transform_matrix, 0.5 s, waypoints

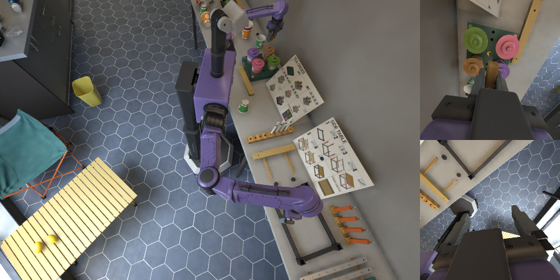R 412 -572 432, 0 0 -100, 0 -100 0, 94. L 354 581 310, 0 0 -100, -91 -40 0, 24. Base. Camera 131 -691 1264, -7 40 -91, 99 17 0
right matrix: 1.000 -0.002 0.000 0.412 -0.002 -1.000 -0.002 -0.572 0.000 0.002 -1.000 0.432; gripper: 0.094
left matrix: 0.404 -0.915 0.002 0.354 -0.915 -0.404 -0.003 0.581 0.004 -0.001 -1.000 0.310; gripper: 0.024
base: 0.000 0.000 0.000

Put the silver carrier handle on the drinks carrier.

left matrix: 0.403 -0.915 0.004 0.345 -0.915 -0.403 0.003 0.601 -0.002 -0.005 -1.000 0.257; gripper: 0.012
